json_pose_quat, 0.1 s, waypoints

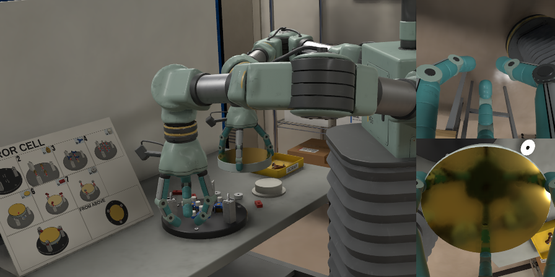R 391 -300 138, 0 0 -100, -21 -98 0, 141, tips 0 -77 148, 66 38 147, -71 41 145. L 534 262 210, 0 0 -100, 0 -100 0, 29, tips 0 23 146, 20 -11 147, -19 -11 147. Base. Camera 491 1294 647, 0 -96 -27, -100 2 -6
{"right": {"position": [0.391, -0.300, 0.138], "rotation": [0.001, 0.994, -0.107, -0.001], "gripper": 0.141, "thumb": [0.000, -0.077, 0.148], "index": [0.066, 0.038, 0.147], "middle": [-0.071, 0.041, 0.145]}, "left": {"position": [0.534, 0.262, 0.210], "rotation": [0.000, 1.000, 0.000, -0.002], "gripper": 0.029, "thumb": [0.000, 0.023, 0.146], "index": [0.020, -0.011, 0.147], "middle": [-0.019, -0.011, 0.147]}, "base": [0.000, 0.000, 0.000]}

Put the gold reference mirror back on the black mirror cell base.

{"right": {"position": [0.456, -0.241, 0.147], "rotation": [0.000, 0.994, -0.107, 0.001], "gripper": 0.127, "thumb": [0.000, -0.046, 0.152], "index": [0.024, 0.012, 0.148], "middle": [-0.033, 0.019, 0.151]}, "left": {"position": [0.534, 0.263, 0.210], "rotation": [0.002, 1.000, 0.000, -0.001], "gripper": 0.030, "middle": [-0.020, -0.011, 0.147]}, "base": [0.000, 0.000, 0.001]}
